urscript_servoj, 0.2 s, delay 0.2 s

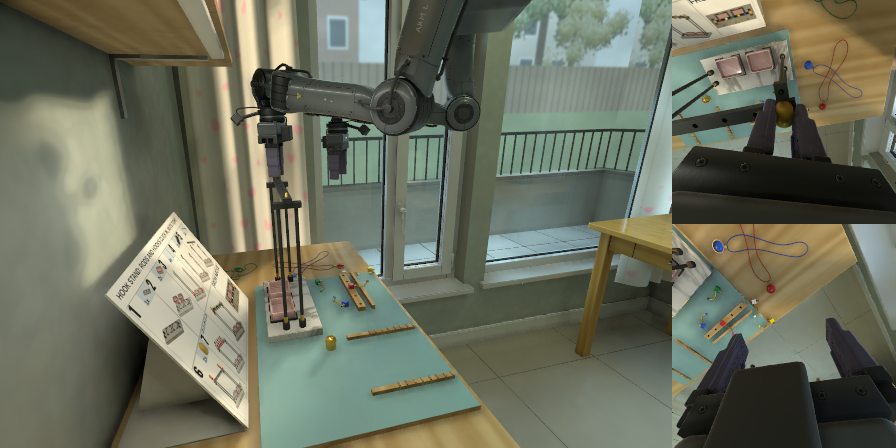R joints -14 2 -9 115 -3 -101 12, 343 -189 306, 0 0 -100, 0 -100 0, 94. L joints 10 -8 -20 92 -15 -105 -139, 452 41 344, 0 0 -100, 9 -100 0, 22. Torso joints 771. Base. Camera 87 859 472, 24 -93 -30, -97 -24 -2
servoj([-0.2450, 0.0307, -0.1617, 2.0076, -0.0518, -1.7613, 0.2151]) # right
rq_move(0) # right
servoj([0.1794, -0.1434, -0.3568, 1.6087, -0.2581, -1.8353, -2.4202]) # left
rq_move(196) # left
set_torso([0.771])
set_base([0.000, 0.000, 0.0000])

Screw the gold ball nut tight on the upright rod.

servoj([0.1777, -0.1780, -0.2928, 1.5962, -0.4330, -1.8440, -2.7013]) # left
rq_move(220) # left
set_base([0.000, 0.000, -0.0003])
